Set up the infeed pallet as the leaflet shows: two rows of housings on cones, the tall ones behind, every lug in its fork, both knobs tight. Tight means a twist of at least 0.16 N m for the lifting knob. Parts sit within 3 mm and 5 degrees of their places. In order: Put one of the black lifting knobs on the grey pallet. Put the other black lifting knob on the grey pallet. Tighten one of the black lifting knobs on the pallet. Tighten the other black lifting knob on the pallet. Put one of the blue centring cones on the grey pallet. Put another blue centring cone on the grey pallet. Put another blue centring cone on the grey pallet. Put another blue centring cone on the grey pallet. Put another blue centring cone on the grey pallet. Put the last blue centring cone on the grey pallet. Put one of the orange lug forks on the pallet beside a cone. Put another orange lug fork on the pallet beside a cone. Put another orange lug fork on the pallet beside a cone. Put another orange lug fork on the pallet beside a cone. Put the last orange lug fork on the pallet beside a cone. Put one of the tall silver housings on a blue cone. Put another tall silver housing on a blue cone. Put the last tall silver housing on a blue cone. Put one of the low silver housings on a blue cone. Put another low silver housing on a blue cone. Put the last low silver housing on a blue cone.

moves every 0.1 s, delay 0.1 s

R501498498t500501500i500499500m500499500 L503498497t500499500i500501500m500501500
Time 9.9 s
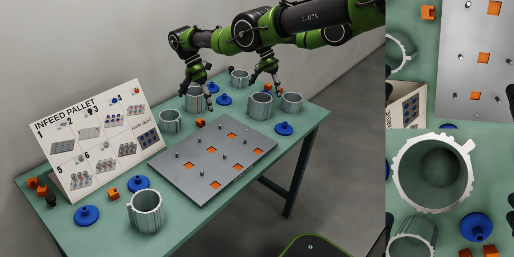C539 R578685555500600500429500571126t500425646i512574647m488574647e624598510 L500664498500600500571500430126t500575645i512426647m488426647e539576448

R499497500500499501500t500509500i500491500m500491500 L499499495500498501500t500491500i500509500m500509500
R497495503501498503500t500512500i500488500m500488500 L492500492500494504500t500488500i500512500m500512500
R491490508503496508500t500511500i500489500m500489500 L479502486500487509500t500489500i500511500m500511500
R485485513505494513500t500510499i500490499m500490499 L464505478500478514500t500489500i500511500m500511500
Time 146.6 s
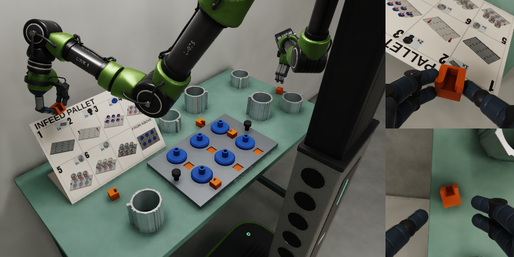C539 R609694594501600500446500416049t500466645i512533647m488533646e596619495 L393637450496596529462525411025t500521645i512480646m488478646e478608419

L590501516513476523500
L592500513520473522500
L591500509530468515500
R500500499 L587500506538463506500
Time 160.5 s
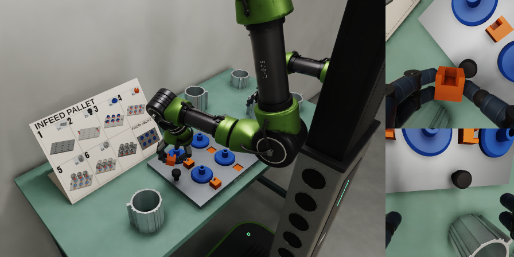C539 R568684509475595520422468554113t500434645i512565647m488565647e630608450 L482683439478597512598522502025t500521644i512479646m488479646e546615384

R506497539502448480500 L585501525491477478500
R505497541497449478500 L584502523494475486500
R506497544494451478500 L581503521498474492500
R507498545492451480500 L576506519500473495500
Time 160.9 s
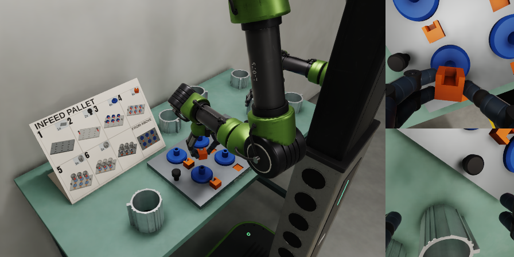C539 R570684521486598510401485502113t500434645i512565647m488565647e623612456 L508683447496600500596504527025t500521644i512479646m488479646e541614374

R508498545495450485500 L570512517501474497500
R508499544498448491500 L564520516502474498500
R508500540500449495500 L554532513502475498500
R507500536501453498500 L543541511502476498500
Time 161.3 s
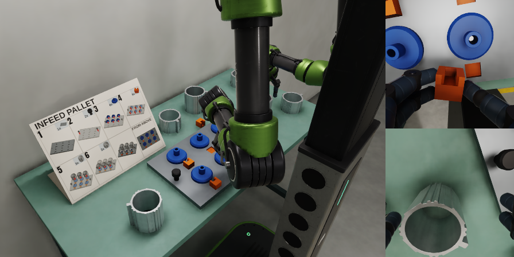C539 R573683535498600499413498451113t500434645i512565647m488565647e614616461 L530687453498600499585502553025t500521644i512479646m488479646e528611361

R506500528502463499500 L529540507502481498500
R504500521502474499500 L517533504501486499500
R502500512502485500500 L508521502
L504511501
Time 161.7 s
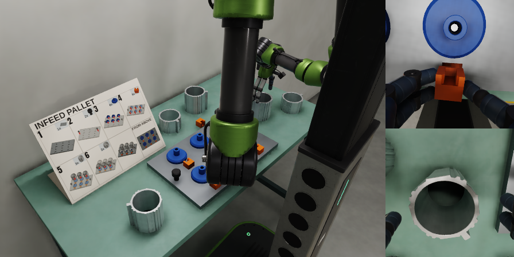C539 R574683543500600499438499421113t500434645i512565647m488565647e611616459 L539699455499600499573501569025t500521644i512479646m488479646e517612363

R500500502501497500500 L502504500501498500500
hold
hold
hold
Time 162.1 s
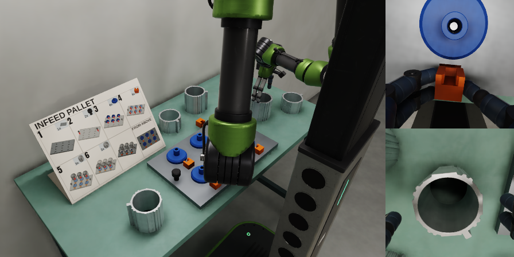C539 R574683544500600500441500419113t500434645i512565647m488565647e611616459 L539701455499600500571500570025t500521644i512479646m488479646e516612364

L501503499500499500500
L502507498500498500500
L502511498
L501513498t500487496
L501513499
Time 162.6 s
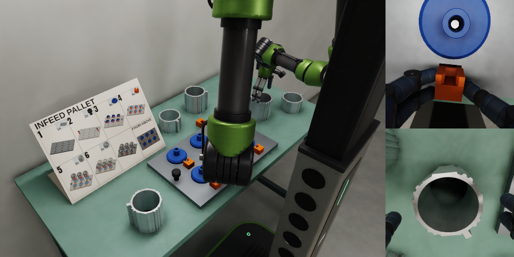C539 R574683544500600500441500419113t500434645i512565647m488565647e611616459 L539702455499600500570500571025t500521644i512479646m488479646e515612364

L501511500
hold
hold
L500501500
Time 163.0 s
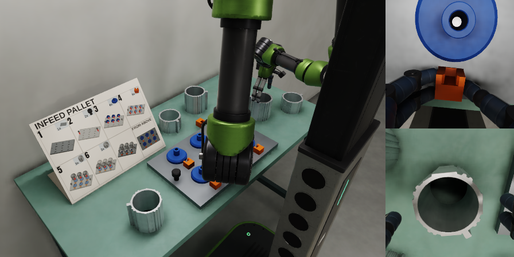C539 R574683544500600500441500419113t500434645i512565647m488565647e611616459 L540706455499600500570500572025t500521645i512479646m488479646e515613365

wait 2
Lt500490497i500510497m500509497
L500500500t500496499i500503499m500503499
L500499500t500501500i500499500m500499500
Lt500502500i500498500m500498500
L500496500t500503500i500497500m500497500
L500492500t500504500i500496500m500496500
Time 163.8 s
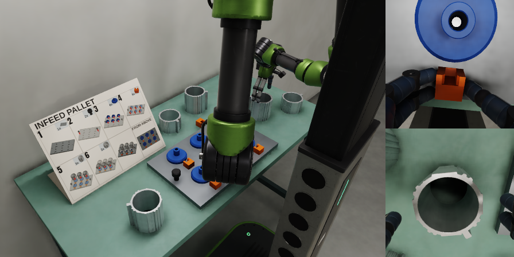C539 R574683544500600500441500419113t500434645i512565647m488565647e611616459 L540706455499600500570500572029t500523645i512477647m488477646e515613365

L500481501t500510500i500490500m500491500
L498470505
L489462523500499500500
L478459544m500497500
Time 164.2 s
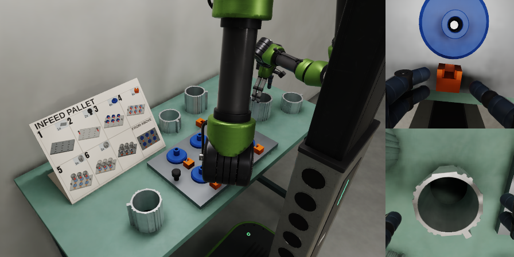C539 R574683544500600500441500419113t500434645i512565647m488565647e611616459 L539700456499600500570500572046t500532645i512469647m488469646e515612364

L469466563500498500500
L463476573
L460486579499498500500
L459494581
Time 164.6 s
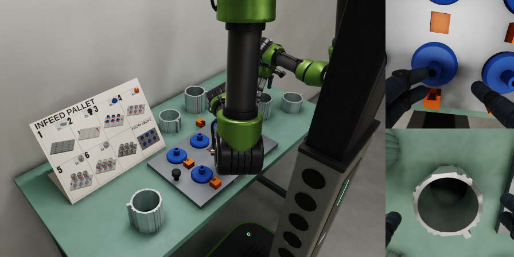C539 R574683544500600500441500419113t500434645i512565647m488565647e611616459 L530690475500600500568500573049t500534645i512467647m488467646e522616374

L459501582500499500500
L459507581500499500500
L460513579
L462518575501498500500
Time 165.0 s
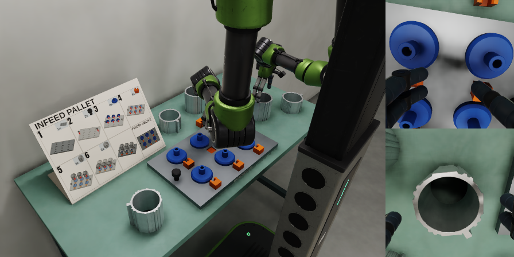C539 R574684544500600500441500419113t500434645i512565647m488565647e611616459 L517691500500600499568500574049t500534645i512467647m488467646e521620401

L467522564
L474523551
L482520534
L490515520
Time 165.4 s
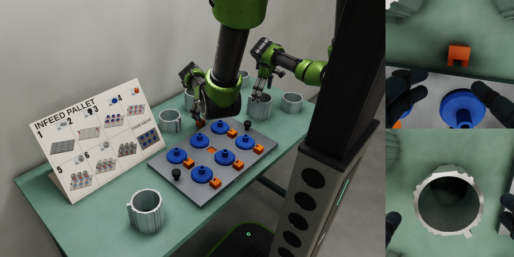C539 R574684545500600500441500419113t500434645i512565647m488565647e611616459 L507698521501600499566500575049t500534645i512467647m488467646e515616426

L495508509
hold
L499501500500499500500
hold
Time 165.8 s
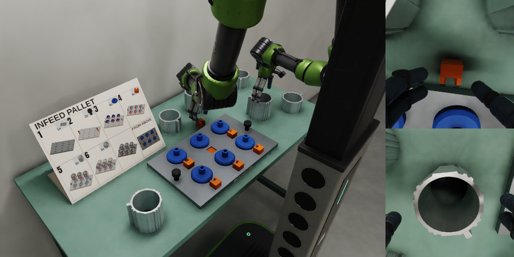C539 R574684544500600500441500419113t500434645i512565647m488565647e611616459 L505701525500600500566500575049t500534645i512467647m488467646e513614433

hold
hold
L501504500
L501509501501501501500
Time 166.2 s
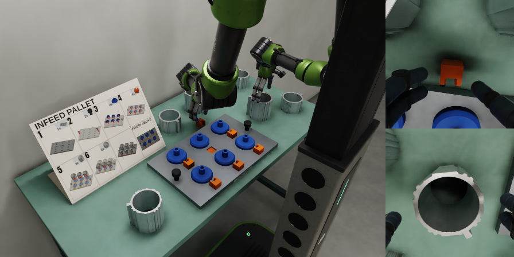C539 R574684544500600500441500419113t500434645i512565647m488565647e611616459 L505701525501600500566500575049t500534645i512467647m488467646e513614433

L501515501
L501518500
L501518499500500500500
L500515499
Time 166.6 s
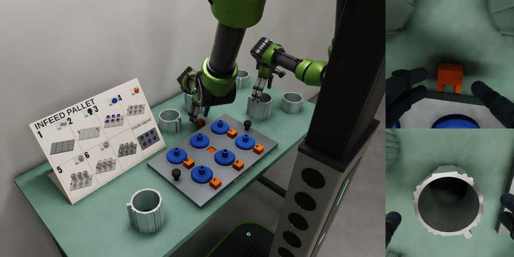C539 R574684544500600500441500419113t500434645i512565647m488565647e611616459 L505706525500600500566500575049t500534645i512467647m488467646e512613436

hold
L500504499
hold
hold
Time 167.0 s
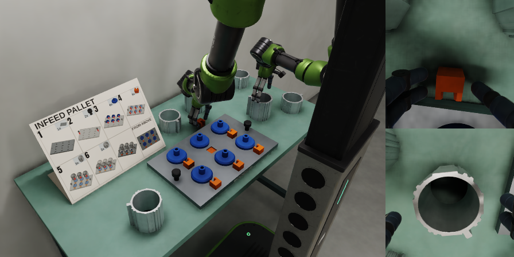C539 R574684544500600500441500419113t500434645i512565647m488565647e611616459 L505709525500600500566500575049t500534645i512467647m488467646e512612438

hold
L500500499t500492500i500508500m500508500
L500501499t500489500i500512500m500511500
Lt500489500i500512500m500511500
Lt500489500i500512500m500511500
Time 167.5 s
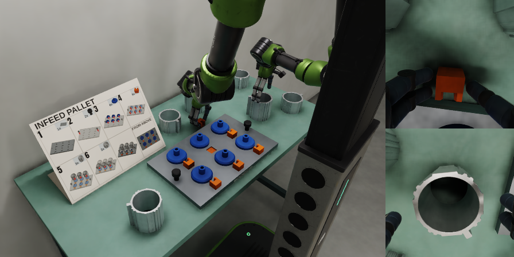C539 R574684544500600500441500419113t500434645i512565647m488565647e611616459 L505709525500600500566500575034t500526645i512475647m488475646e512612438

Lt500498500i500502500m500502500
L500498499t500493498i500505498m500505499
L500495498t500487495i500510496m500509497
L500489499500502500500t500485494i500512496m500511496
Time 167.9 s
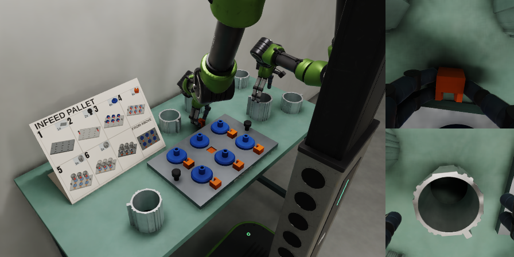C539 R574684544500600500441500419113t500434645i512565647m488565647e611616459 L505709525500600500566500575026t500522645i512479647m488478647e512611439

L501480498500511500500t500484494i500513496m500513496
L501471497500523500500t500485495
L502461493500540500500i500514496
L503455488500553500500
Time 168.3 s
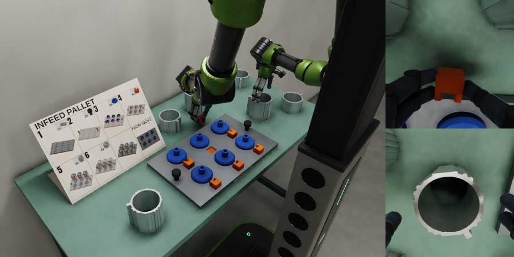C539 R574684544500600500441500419113t500434645i512565647m488565647e611616459 L505703525500600500576500565025t500521645i512479647m488479646e512612437

L504455480500563500500
L506458472500566500500
L508466464501565501500
L510473459503562503500
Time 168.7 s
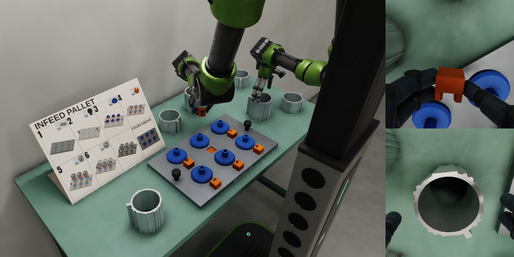C539 R574684544500600500441500419113t500434645i512565647m488565647e611616459 L507689519499600501600501505025t500521645i512479647m488479646e511612437

L510482456510554507500
L511488455517548511500
L511493453521549514500
L512496451521554517500
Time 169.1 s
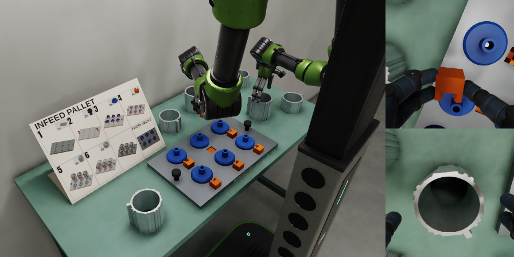C539 R574684544500600500441500419113t500434645i512565647m488565647e611616459 L509684506495599516585512449025t500521645i512479647m488479646e515616426

L511500452517559519500
L510504454511563519500
L509508458503565519500
L508513461496565518500
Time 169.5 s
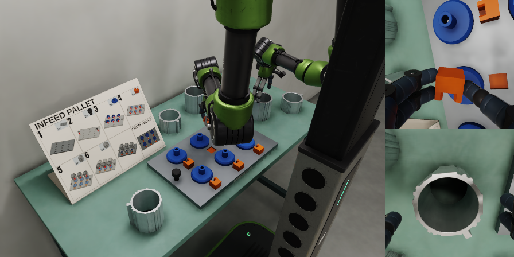C539 R574683544500600500441500419113t500434645i512565647m488565647e611616459 L513684492494592538534538414025t500521645i512479647m488479646e521620403

L508521466487564516500
L507527471479561514500
L505532479473555511500
L504532486472547509500
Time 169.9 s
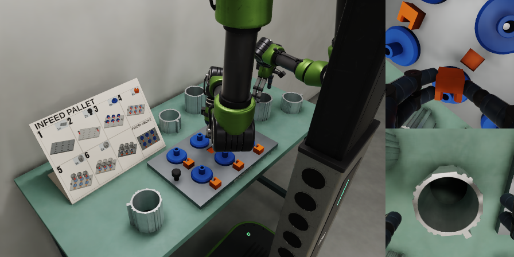C539 R574683544500600500441500419113t500434645i512565647m488565647e611616459 L515691482501596527465525410025t500521645i512479647m488479646e521620397

L502527493477536506500
L502520496484525504500
L501512498491514502500
hold
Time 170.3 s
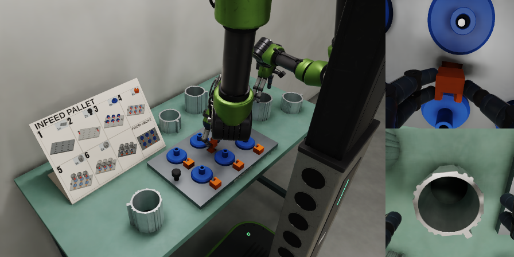C539 R574684544500600500441500419113t500434645i512565647m488565647e611616459 L516699479500600502431502427025t500521645i512479647m488479646e521620407

hold
hold
hold
R500506500 L500503500
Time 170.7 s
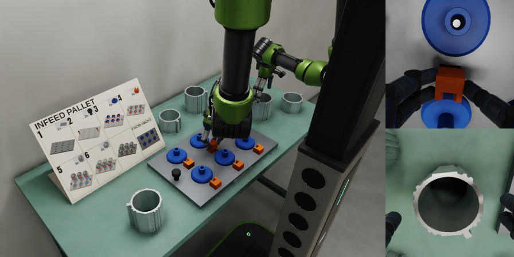C539 R574684544500600500441500419113t500434645i512565647m488565647e611616459 L516700479500600500429500430025t500521645i512479647m488479646e522620409

R500512501 L499506501500499500500
R500520501 L499511500
R500525500 L499513500
R500524499500499500500 L500513499
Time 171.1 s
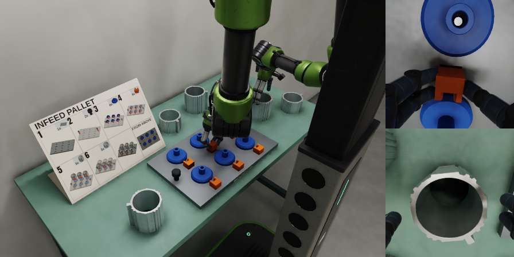C539 R574688545500600500441500419113t500434645i512565647m488565647e611616459 L515703479500600500429500429025t500521645i512479647m488479646e522619410

R500520499 L500510499
L500507499
R501506498
hold
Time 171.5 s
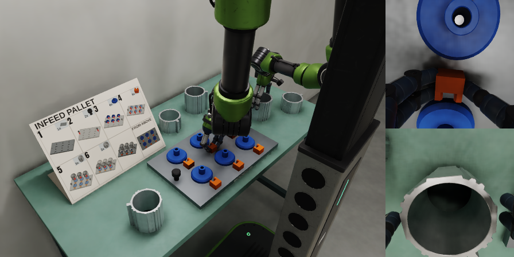C539 R574694545500600500442500419113t500434645i512565647m488565647e610616461 L515706479500600500430500429025t500521645i512479647m488479646e522619411

hold
hold
hold
R500500500t500509500i500492500m500491500 L500500499t500493498i500507498m500507498
Rt500512500i500488500m500488500 Lt500499500i500501500m500501500
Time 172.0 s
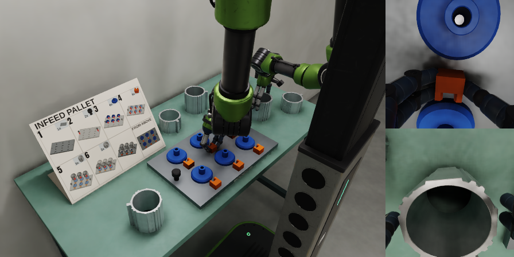C539 R574694545500600500442500418113t500435645i512565647m488565647e610616461 L515706479500600500430500429025t500521645i512479647m488479646e522619411

R500501500t500512500i500488500m500488500 L500499499t500501500i500498500m500498500
Rt500512500i500488500m500488500 Lt500502500i500497500m500497500
R500500499t500502500i500499500m500499500 L500497499t500503500i500496500m500496500
R500499499t500511501i500493501m500493501 L500493499t500508500i500491500m500492500
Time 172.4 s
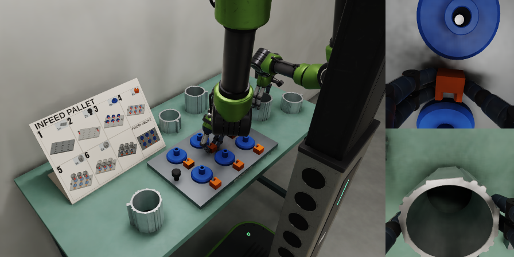C539 R574695545500600500442500419090t500446645i512553646m488553646e610616461 L515706479500600500429500429030t500523645i512477647m488477647e522619411

R500495499t500521500i500486501m500485501 L500484499502500500500t500516500i500484500m500485500
R500489499500502500500t500526499i500481500m500481500 L499476498506497499500t500523500i500478500m500479500
R499480498501512500500m500481500 L491468493513486498500t500527500i500475499m500474500
R497471497501524500500t500526497i500478499m500478499 L480464489520472497500t500528500i500473499m500472500
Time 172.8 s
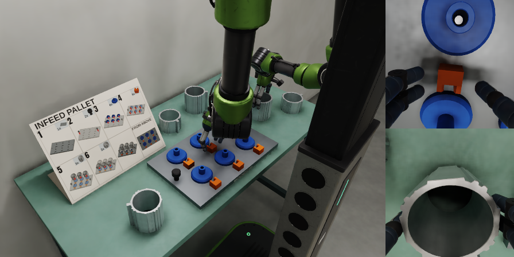C539 R574693545500600499441500419088t500448646i512553647m488553647e610616461 L515701479500600503431503428066t500542646i512459647m488459647e522620408

R494463494500541500500t500526498 L468466481522458496500
R488460491501554502500 L458471476521448495500
R481461486505560509500 L454478472518442494500i500496500
R475466481510561516500 L453484469515439494500i500498500
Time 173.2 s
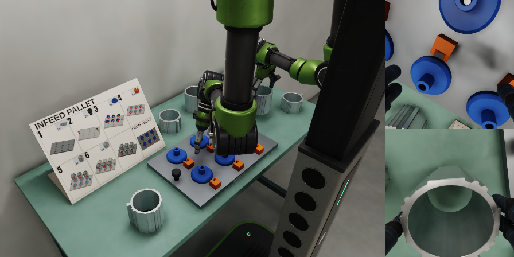C539 R572683543498600501412499452088t500448645i512553647m488553647e609617464 L505691474498597526469524408112t500565646i512436646m488436647e522620393

R472473477514559524500 L455488467511438493500
R472480475514559530500 L457491464509438492500
R473486475509559533500 L459492462507438491500
R474490477503561533500 L461493459505437491500
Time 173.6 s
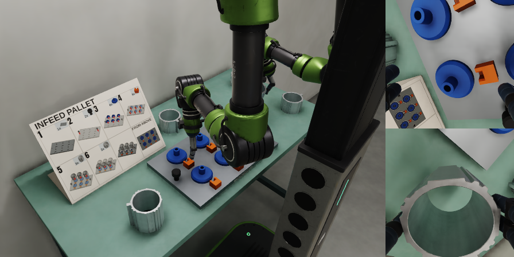C539 R562675537480595523404476512088t500448645i512553647m488553647e613616463 L490687465486593533534536413113t500566646i512435647m488436647e528618385

R474493479495562531500 L462494458504437490500
R474495481488563528500 L464495456503437490500
R474497482480563522500 L465496454503437489500
R473497482474563517500 L468496452503438489500
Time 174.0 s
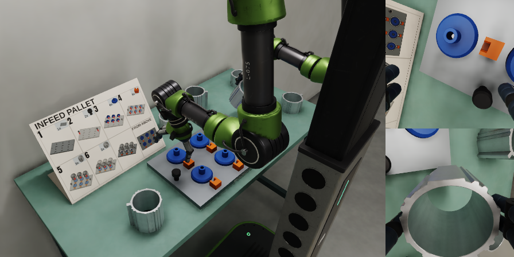C539 R554673531470588537444453568088t500448645i512553647m488553647e617614458 L478685451476594524585532458113t500566645i512435646m488436647e536617385

R471497482469562510500 L470497448502438488500
R468497480466561503500 L472497445502438487500
R463497479465558494500 L475497442501438487500
R459497477466556488500 L477497439501438486500
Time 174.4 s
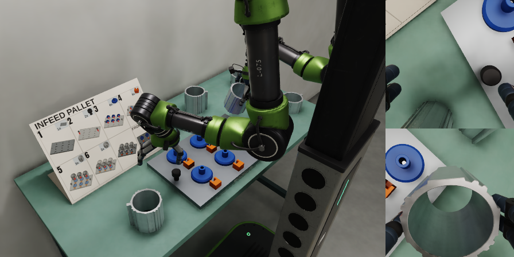C539 R545673526483595524507477597088t500448645i512553647m488553647e613616462 L468684435478597510595519523113t500566645i512435646m488436647e542617391

R459497475473558490500 L481498436501438486500
R460498474483562495500 L485498434502439486500
R465501475492562499500 L490499435502443487500
R471504477497557501500 L495499440502449488500
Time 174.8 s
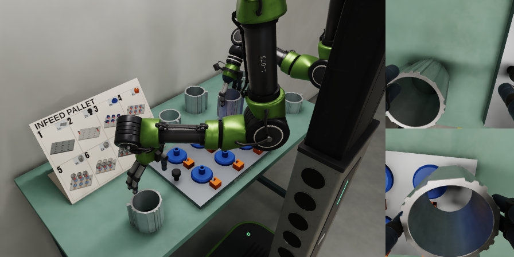C539 R533674518501600502564498577088t500448645i512553647m488553647e607619472 L462683415491600501562505579113t500566645i512435646m488436647e542617400

R480506483499545502500 L498500453501460492500
R487507489500532503500 L500500468500472495500
R493505495500519502500 L501500483499484498500
L501500492
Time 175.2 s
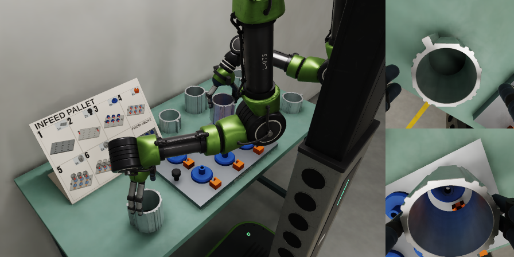C539 R526676513501600500592499538088t500448645i512553647m488553647e612618470 L461683401500600501523499597113t500566645i512435647m488436647e540618406

hold
R500499500500501501500
hold
hold
